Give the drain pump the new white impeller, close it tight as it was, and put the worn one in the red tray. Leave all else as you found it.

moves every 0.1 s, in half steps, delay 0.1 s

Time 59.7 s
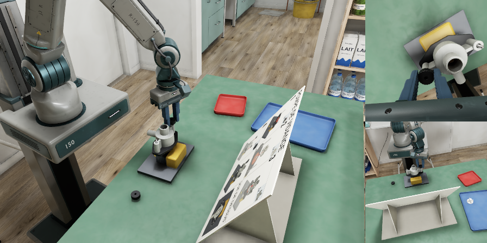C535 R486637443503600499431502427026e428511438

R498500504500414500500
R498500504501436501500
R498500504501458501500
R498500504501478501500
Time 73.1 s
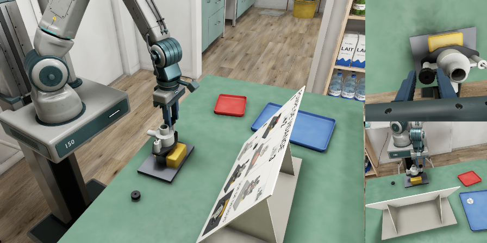C535 R486637444503600501453502412034e439516485

hold
hold
hold
hold
R501500501500480500500
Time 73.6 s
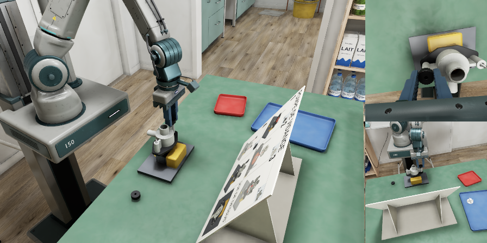C535 R486637444503600501453502412025e439516485

R500498500500456500500
R499500501500432500500
R499500501500416500500
R499500501500402500500
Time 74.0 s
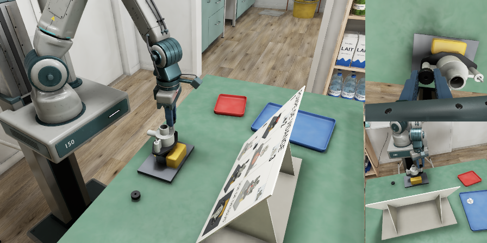C535 R486637444502600501486502401025e438514482

R499500501500390500500
R499498501500386500500
R499498501500384500500
R499500501500386500500
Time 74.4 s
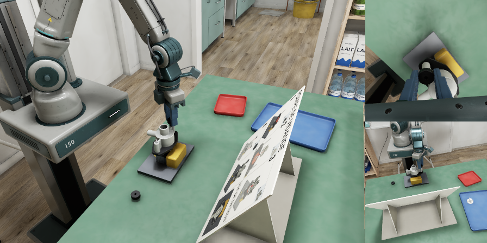C535 R485637444501600502550502414025e436512475

R499500501500386500500
R499500501500386500500
R499500501501386499500
R499500501501386499500
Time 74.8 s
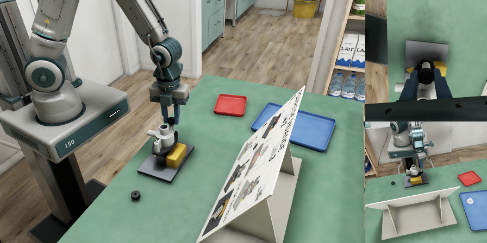C535 R484637444498600502599502487025e434510468

R499500501500386500500
R499500501500386500500
R499498501501386501500
R500498500501384501500
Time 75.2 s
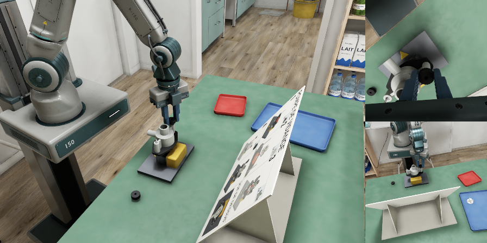C535 R484637443498600500577502564025e432509462

R500498500500386500500
R500498500500386500500
R500498500500386500500
R500498500500386500500
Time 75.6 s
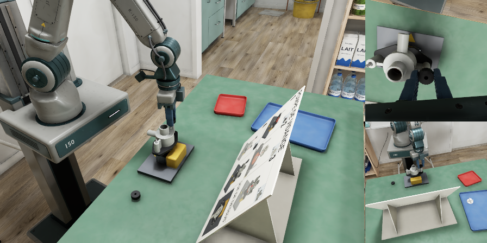C535 R485637443498600498506502600025e431509456

R500498503500386500500
R500498503500386500500
R500498503500386500500e495502483
R500498503500386500500
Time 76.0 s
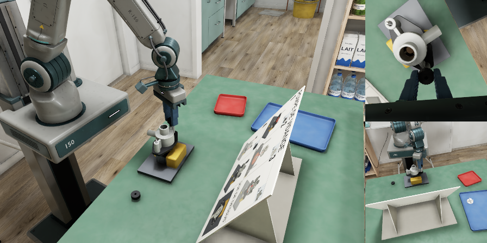C535 R485636442500600497432502573025e430509451

R500498503500384500500
R500498500500386500500
R500498500500386500500
R500498500500386500500
